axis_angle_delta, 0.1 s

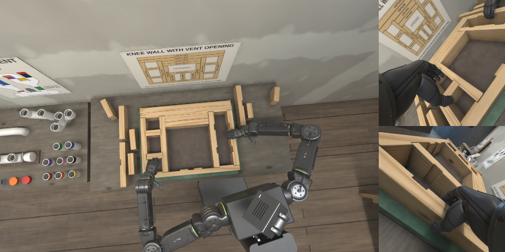R 429 -99 75, -2 0 -100, 19 98 0, 49, tips 13 8 104, 17 70 106, 3 70 105, -10 70 103, -23 72 91. L 383 422 249, 0 -1 -100, -88 48 0, 48, tips 13 -9 104, 18 -70 105, 3 -69 105, -10 -70 102, -23 -72 92. Base. Camera 322 238 1460, 19 -6 -98, -29 -96 0

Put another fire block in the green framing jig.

right position: 0.1 0.0 2.0; rotation: 0.37 -0.03 -0.93 0.1; thumb: 0.0 0.0 0.0; index: 0.0 0.0 0.0; middle: 0.0 0.0 0.0; ring: 0.0 0.0 0.0; little: 0.0 0.0 0.0
left position: 0.0 0.0 0.0; gripper: 4.8; thumb: 0.0 0.0 0.0; index: 0.0 0.0 0.0; middle: 0.0 -0.1 0.0; ring: 0.0 -0.1 0.0
base: 0.0 0.0 0.0
